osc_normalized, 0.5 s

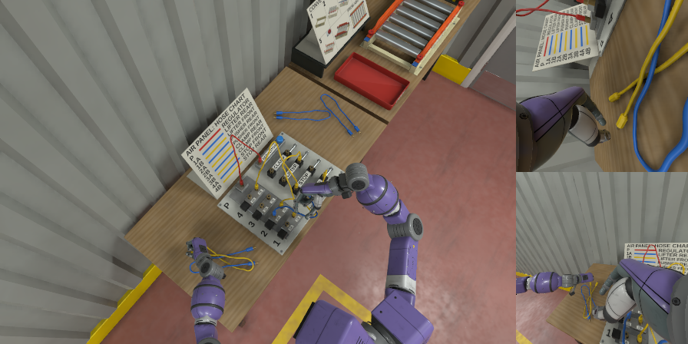R 500 -202 1192, -23 64 -73, 94 34 0, 13, tips 15 27 124, 15 67 125, 7 43 74, -10 40 66. L 745 171 864, 50 52 -70, -72 69 0, 4, tips 15 -34 125, 16 -61 126, 6 -44 64, -10 -42 57. Base. Camera 265 149 2370, 34 -26 -90, -63 -77 -2

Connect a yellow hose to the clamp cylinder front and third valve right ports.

[0.000, 0.000, 0.000, 0.000, 0.000, 0.000, 0.72, 0.000, 0.000, 0.000, 0.000, 0.000, 0.000, 0.000, 0.000, 0.000, 0.000, 0.000, 0.000, -0.024, -0.037, 0.067, -0.005, 0.001, 0.114, 0.73, 0.003, 0.008, 0.006, 0.000, 0.000, 0.000, 0.001, 0.008, 0.050, 0.000, 0.006, 0.033, 0.000, 0.000, 0.000]
